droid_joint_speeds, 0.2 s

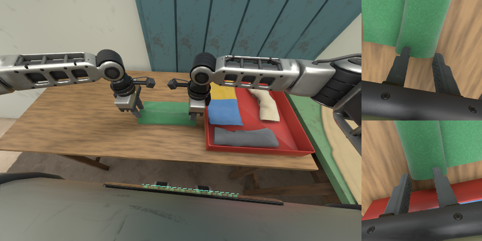R joints 77 21 -92 102 75 -83 -9, 395 -17 872, 4 5 -100, 100 3 4, 33. L joints 79 55 -95 116 78 -77 -26, 390 202 871, 4 -6 -100, -100 -3 -3, 33. Torso joints 413. Base. Head 5 58. Camera 109 6 1271, 53 5 -85, 9 -100 0

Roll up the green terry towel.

[0.00, 0.06, -0.19, 0.51, -0.59, 0.05, 0.57, 0.70, -0.11, 0.22, -0.08, 0.53, -0.69, 0.21, 0.42, 0.70, 0.001, 0.000, 0.000, 0.00, 0.00, 0.00]
